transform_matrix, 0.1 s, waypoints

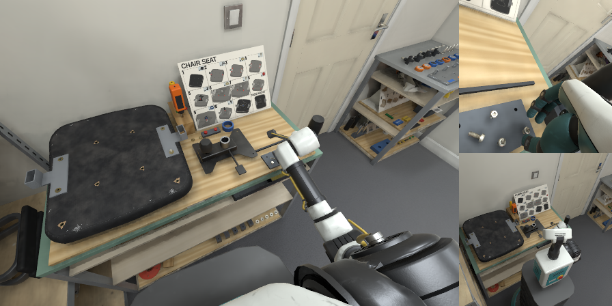R 462 -444 58, 5 -5 -100, 74 -67 7, 23, tips 15 28 125, 24 66 126, 6 66 126, -10 40 66, -21 39 59. Base. Head -20 50. Camera 72 -31 677, 59 -22 -78, -34 -94 0
matrix: 0.668 0.743 0.054 0.462 0.745 -0.666 -0.047 -0.444 0.001 0.072 -0.997 0.058; gripper: 0.023; thumb: 0.015 0.028 0.125; index: 0.024 0.066 0.126; middle: 0.006 0.066 0.126; ring: -0.010 0.040 0.066; little: -0.021 0.039 0.059
base: 0.000 0.000 0.000
head: -0.348 0.873

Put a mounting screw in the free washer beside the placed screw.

matrix: 0.667 0.743 0.054 0.459 0.745 -0.666 -0.047 -0.445 0.001 0.072 -0.997 0.046; index: 0.023 0.065 0.125
head: -0.340 0.874
